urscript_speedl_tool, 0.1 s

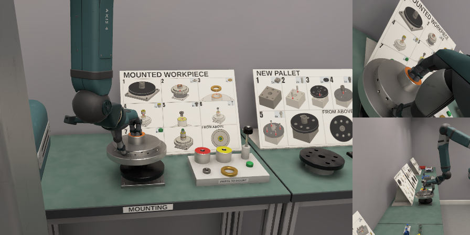R -119 355 757, 11 95 30, 35 -32 88, 51, tips 15 12 125, 22 78 125, 8 78 126. Camera 483, 1 35 94, 100 -3 0

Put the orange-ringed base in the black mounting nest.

speedl(in_tool([-0.033, -0.005, 0.027, -0.02, -0.01, 0.07]), a=5)
rq_move(158)
set_thumb([0.000, 0.000, 0.000])
set_index([0.000, 0.000, 0.000])
set_middle([0.000, 0.000, 0.000])
